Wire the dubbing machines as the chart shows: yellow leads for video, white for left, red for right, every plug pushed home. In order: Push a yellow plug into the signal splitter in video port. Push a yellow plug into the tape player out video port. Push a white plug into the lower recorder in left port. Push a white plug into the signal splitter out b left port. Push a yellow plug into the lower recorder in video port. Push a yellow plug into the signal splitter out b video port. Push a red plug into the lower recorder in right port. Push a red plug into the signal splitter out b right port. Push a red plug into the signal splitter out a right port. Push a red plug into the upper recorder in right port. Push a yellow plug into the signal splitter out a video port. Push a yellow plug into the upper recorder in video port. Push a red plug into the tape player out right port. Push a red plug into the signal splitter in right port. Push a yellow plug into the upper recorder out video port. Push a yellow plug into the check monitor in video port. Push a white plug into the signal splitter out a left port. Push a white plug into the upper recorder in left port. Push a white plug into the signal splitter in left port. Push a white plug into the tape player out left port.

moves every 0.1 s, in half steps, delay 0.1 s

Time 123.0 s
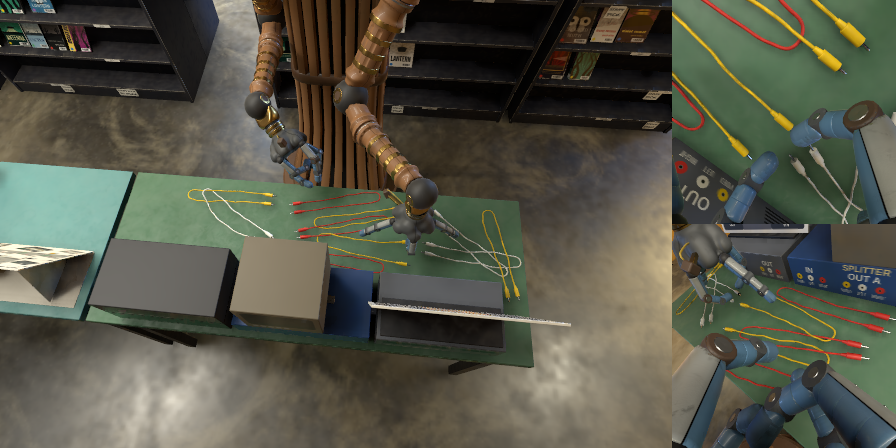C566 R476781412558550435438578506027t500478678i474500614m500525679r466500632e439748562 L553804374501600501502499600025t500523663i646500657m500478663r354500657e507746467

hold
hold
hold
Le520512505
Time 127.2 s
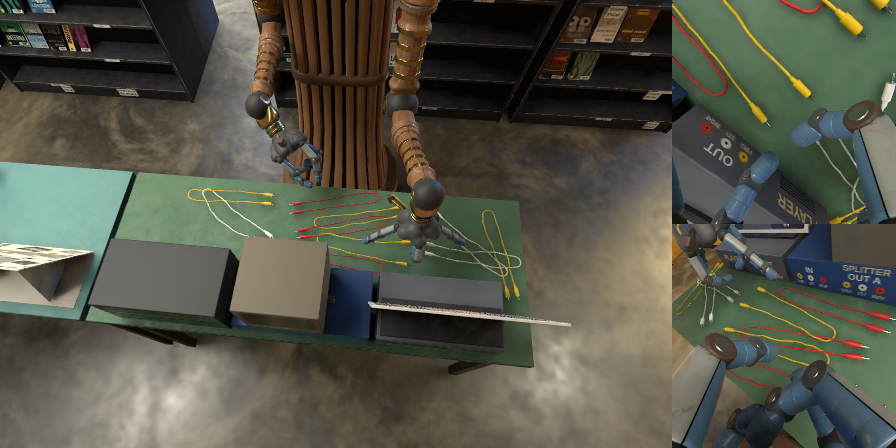C566 R476781412558550435438578506027t500478678i474500614m500525679r466500632e439748562 L554796364501600493502507600025t500523663i646500657m500478663r354500657e547757468

L500498500e521502499
L504500502
L501500503e517500502
L500500504
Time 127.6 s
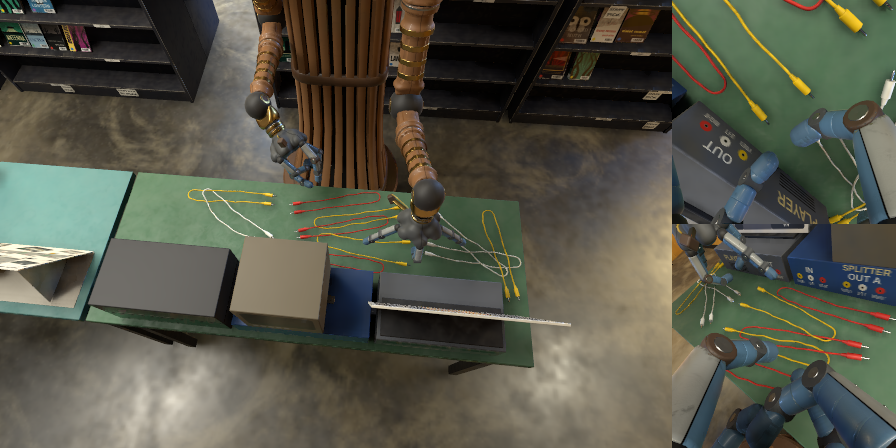C566 R476781412558550435438578506027t500478678i474500614m500525679r466500632e439748562 L555796363502600493502507600025t500523663i646500657m500478663r354500657e550758468

L504502506e519500503
L498504508
L502504510503500499500e517500502
L498504508
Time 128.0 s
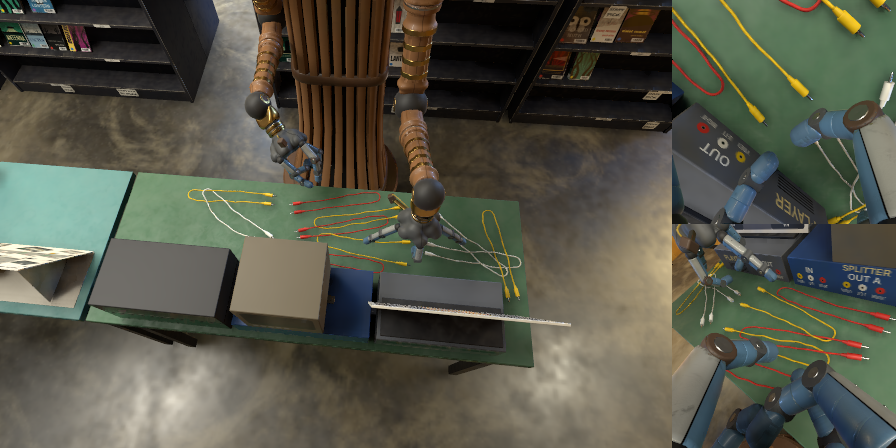C566 R476781412558550435438578506027t500478678i474500614m500525679r466500632e439748562 L555797364502600493502507600025t500523663i646500657m500478663r354500657e554758469

L501504507e515502501
L497506510502500501500
L501506512e515500505
L498506513502500501500
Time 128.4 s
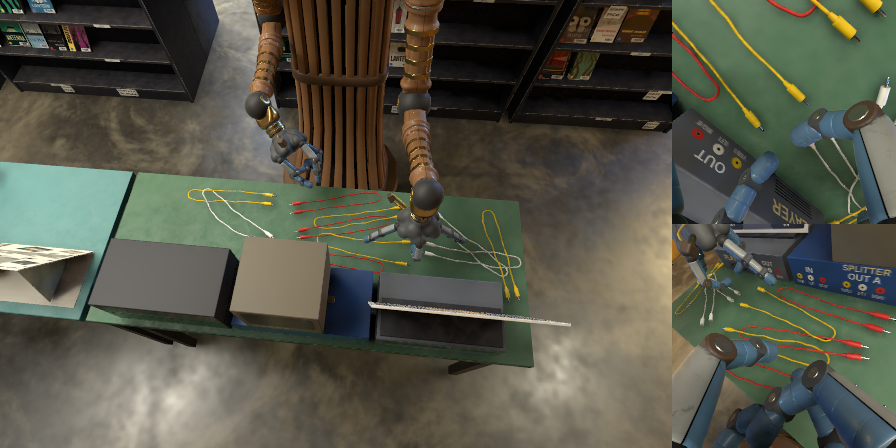C566 R476781412558550435438578506027t500478678i474500614m500525679r466500632e439749562 L555799366502600495502505600025t500523663i646500657m500478663r354500657e557758470

L498506513502500501500e513500504
L495508511
L499508511502500501500e512500504
L496506513504500502500
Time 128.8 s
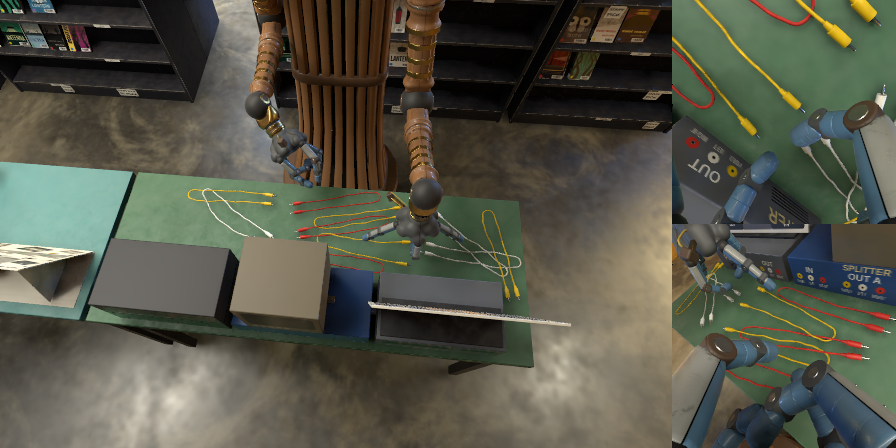C566 R476781412558550435438578506027t500478678i474500614m500525679r466500632e439748562 L555800368502600496502504600025t500523663i646500657m500478663r354500657e559758471

L498506513e510500503
L496506512502500501500
L496506512502500501500
L495506511e508500502
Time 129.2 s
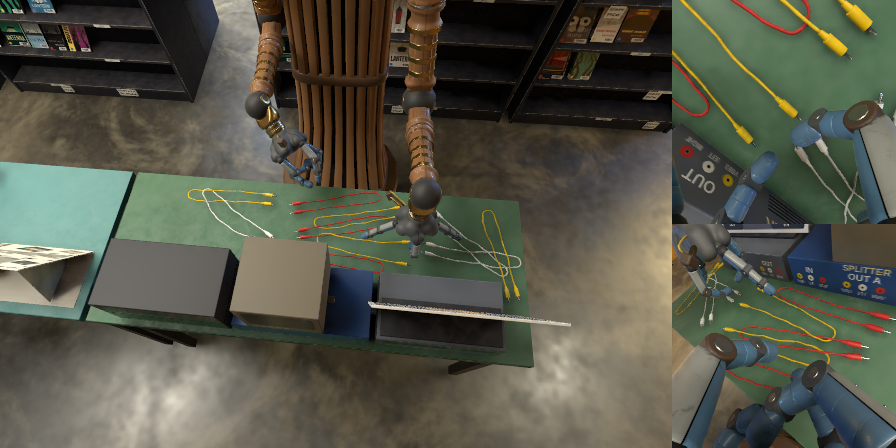C566 R476781412558550435438578506027t500478678i474500614m500525679r466500632e439748562 L554802371501600498502502600025t500523663i646500657m500478663r354500657e561759473

L497504510502500501500
L500504509
L496504509502500501500
L496502507e509500500
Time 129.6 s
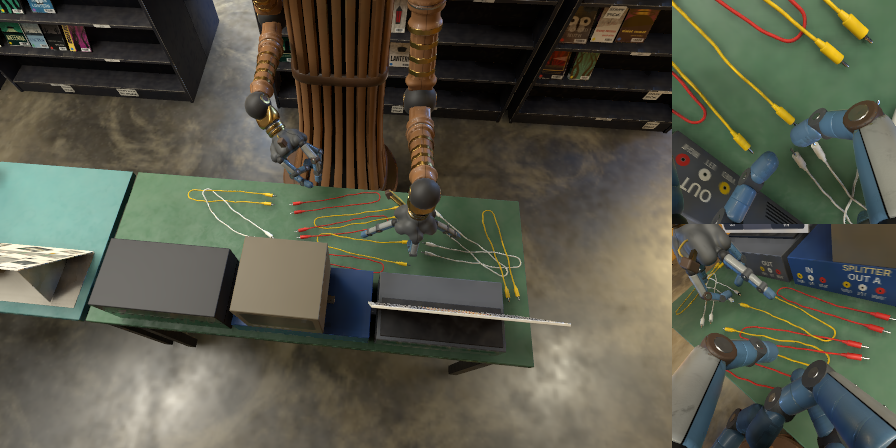C566 R476781412558550435438578506027t500478678i474500614m500525679r466500632e439748562 L554804372500600499502501600025t500523663i646500657m500478663r354500657e562759474

L499502506
L500502504
L497500505502500501500
hold
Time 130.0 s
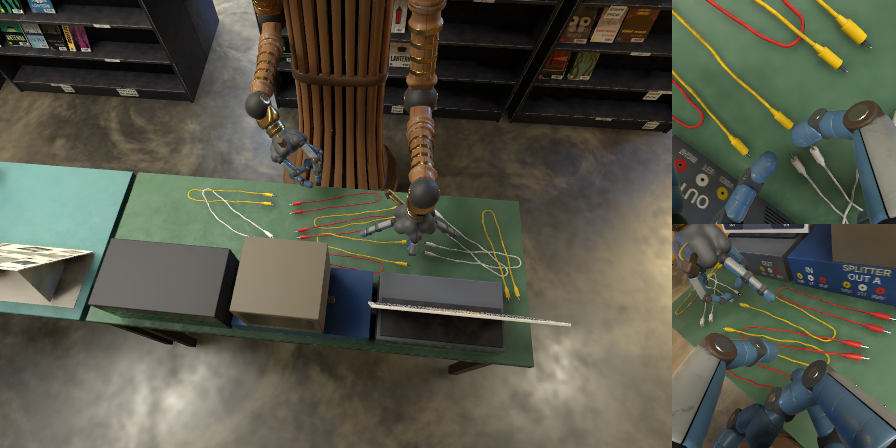C566 R476781412558550435438578506027t500478678i474500614m500525679r466500632e439749562 L553805373500600500502500600025t500523663i646500657m500478663r354500657e563759475

hold
hold
L502512501
L506526501
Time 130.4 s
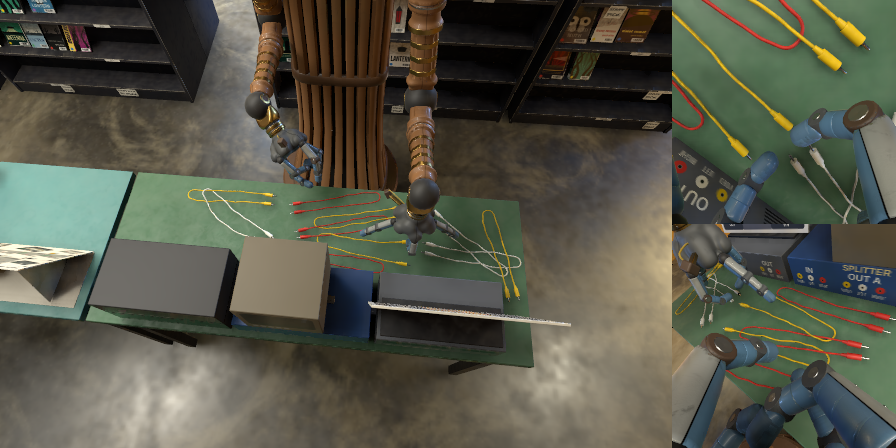C566 R476781412558550435438578506027t500478678i474500614m500525679r466500632e439749562 L553805374500600500502500600025t500523663i646500657m500478663r354500657e563759474

L505536503500498500500
L504538502
L501536503498498499500
L502532501498498499500
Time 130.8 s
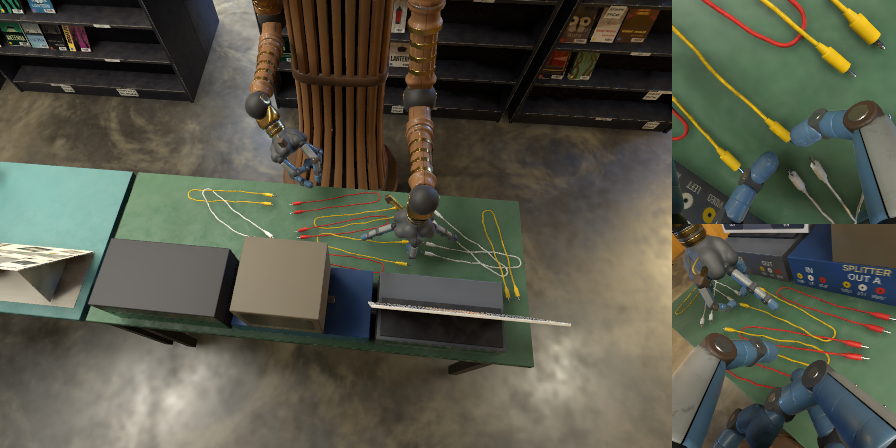C566 R476781412558550435438578506027t500478678i474500614m500525679r466500632e439749562 L554813374500600501501499600025t500523663i646500657m500478663r354500657e562759476

L499528502
L499520502
L499510502
hold
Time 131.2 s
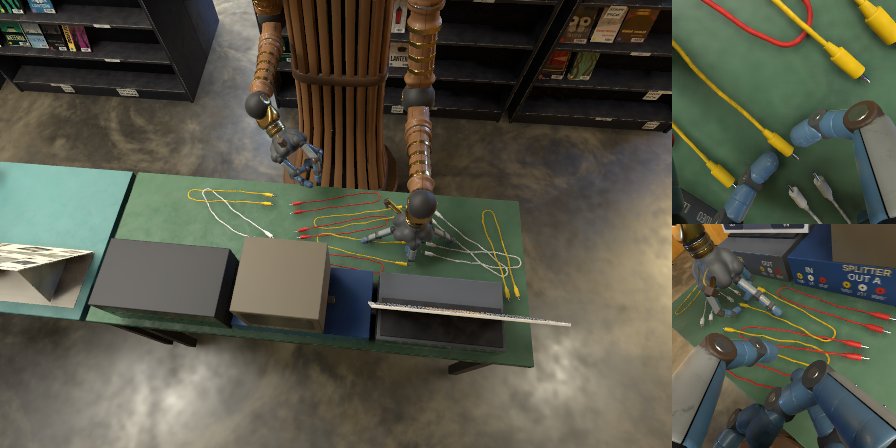C566 R476781412558550435438578506027t500478678i474500614m500525679r466500632e439749562 L554819374500600500500500600025t500522663i646500657m500478663r354500657e561760477

hold
L496502503t500495500m500505500
L495502502
hold
Lt500496501m500504501
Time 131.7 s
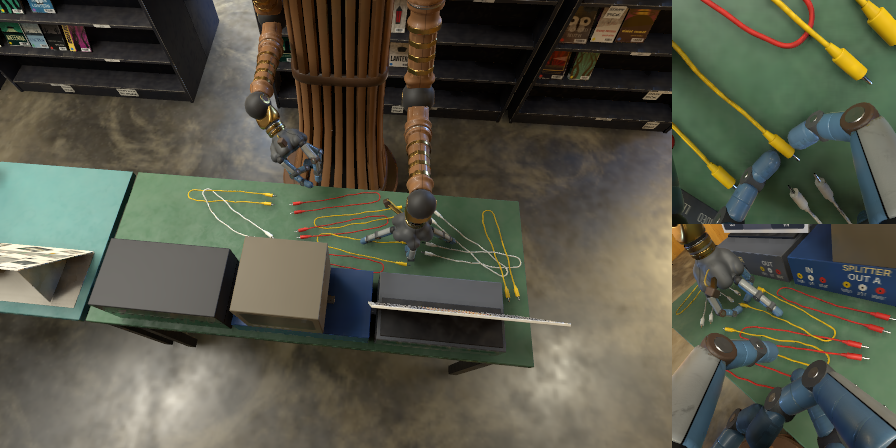C566 R476781413558550435438578506027t500478678i474500614m500525679r466500632e439749562 L554819374500600500500500600017t500518662i646500657m500481662r354500657e561760477

Lt500496501m500504501
Lt500496501m500504501
Lm500504501
Lt500498498i499500501m500503497r502500501
